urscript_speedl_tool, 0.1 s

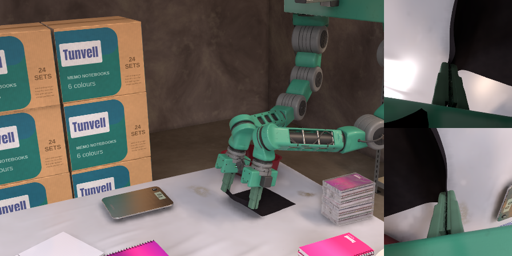R 84 754 1539, -28 96 -1, -82 -24 -52, 2. L 167 757 1411, -21 97 -12, 82 24 52, 3. Base. Camera 790, -1 32 95, 100 4 0

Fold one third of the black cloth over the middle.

speedl(in_tool([-0.010, -0.062, -0.033, -0.30, -0.04, 0.03]), a=5) # right
rq_move(255) # right
speedl(in_tool([0.007, 0.070, -0.032, 0.31, -0.05, 0.01]), a=5) # left
rq_move(241) # left
set_base([0.000, 0.000, 0.00])
